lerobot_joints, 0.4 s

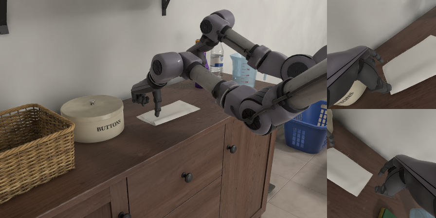R joints 49 -17 66 -16 -82 6, 700 -125 127, -4 0 -100, 100 1 -4, 17, tips 15 24 125, 22 69 126, 5 44 74, -11 40 66, -27 38 60. L joints 41 -17 63 -14 -61 7, 714 102 50, 12 -8 -99, -99 3 -12, 46, tips 15 -5 124, 24 -88 126, 5 -43 74, -11 -40 66, -27 -38 59. Torso joints 382. Base. Camera -19 726 449, 67 -63 -39, -69 -72 -2
{"right_j1.pos": 49.5, "right_j2.pos": -16.8, "right_j3.pos": 65.9, "right_j4.pos": -16.2, "right_j5.pos": -81.6, "right_j6.pos": 6.3, "right_grip.pos": 18, "right_thumb_x.pos": 14.7, "right_thumb_y.pos": 24.2, "right_thumb_z.pos": 124.6, "right_index_x.pos": 22.4, "right_index_y.pos": 69.1, "right_index_z.pos": 125.8, "right_middle_x.pos": 5.0, "right_middle_y.pos": 43.8, "right_middle_z.pos": 73.9, "right_ring_x.pos": -11.3, "right_ring_y.pos": 40.2, "right_ring_z.pos": 65.9, "right_little_x.pos": -27.0, "right_little_y.pos": 37.6, "right_little_z.pos": 59.5, "left_j1.pos": 41.0, "left_j2.pos": -17.1, "left_j3.pos": 63.4, "left_j4.pos": -14.2, "left_j5.pos": -61.3, "left_j6.pos": 7.4, "left_grip.pos": 48, "left_thumb_x.pos": 15.1, "left_thumb_y.pos": -4.9, "left_thumb_z.pos": 124.4, "left_index_x.pos": 24.2, "left_index_y.pos": -88.1, "left_index_z.pos": 125.8, "left_middle_x.pos": 5.0, "left_middle_y.pos": -43.3, "left_middle_z.pos": 74.4, "left_ring_x.pos": -11.3, "left_ring_y.pos": -39.9, "left_ring_z.pos": 65.9, "left_little_x.pos": -27.0, "left_little_y.pos": -37.6, "left_little_z.pos": 59.1, "t1.pos": 382.0, "forward.pos": 0.0, "left.pos": 0.0, "turn_left.pos": 0.0}

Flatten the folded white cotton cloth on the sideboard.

{"right_j1.pos": 49.5, "right_j2.pos": -16.9, "right_j3.pos": 65.9, "right_j4.pos": -16.2, "right_j5.pos": -81.6, "right_j6.pos": 6.3, "right_grip.pos": 18, "right_thumb_x.pos": 14.8, "right_thumb_y.pos": 24.1, "right_thumb_z.pos": 124.6, "right_index_x.pos": 22.1, "right_index_y.pos": 69.1, "right_index_z.pos": 125.8, "right_middle_x.pos": 5.0, "right_middle_y.pos": 43.9, "right_middle_z.pos": 73.7, "right_ring_x.pos": -11.5, "right_ring_y.pos": 40.2, "right_ring_z.pos": 66.0, "right_little_x.pos": -27.3, "right_little_y.pos": 37.5, "right_little_z.pos": 59.6, "left_j1.pos": 47.6, "left_j2.pos": -17.7, "left_j3.pos": 65.5, "left_j4.pos": -17.3, "left_j5.pos": -76.1, "left_j6.pos": 7.8, "left_grip.pos": 48, "left_thumb_x.pos": 15.1, "left_thumb_y.pos": -4.9, "left_thumb_z.pos": 124.4, "left_index_x.pos": 24.2, "left_index_y.pos": -88.3, "left_index_z.pos": 125.8, "left_middle_x.pos": 5.0, "left_middle_y.pos": -43.3, "left_middle_z.pos": 74.5, "left_ring_x.pos": -11.5, "left_ring_y.pos": -39.7, "left_ring_z.pos": 65.9, "left_little_x.pos": -27.3, "left_little_y.pos": -37.5, "left_little_z.pos": 59.2, "t1.pos": 381.9, "forward.pos": 0.1, "left.pos": -0.1, "turn_left.pos": 0.0}
